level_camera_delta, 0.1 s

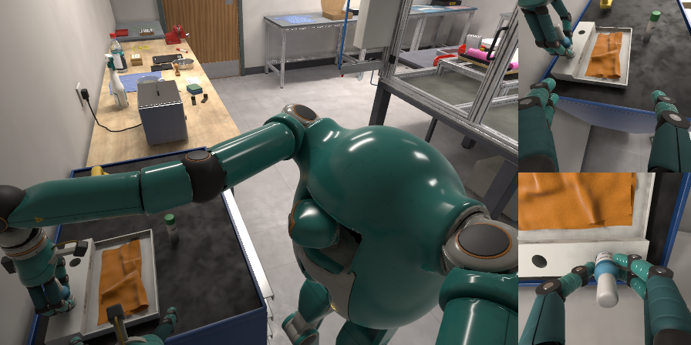R -391 552 341, 0 100 0, 34 0 -94, 21, tips 0 -19 145, 12 19 146, -12 20 146. L -224 515 252, -43 61 67, 88 11 46, 126, tips 0 75 145, 12 -74 146, -12 -74 147. Base. Camera 619, -1 60 80, 100 1 0

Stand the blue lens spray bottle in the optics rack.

R500501500500500500503t500498500i500502500m500502500 L500499500500500500500t500500500i500501500m500500499 B500500500
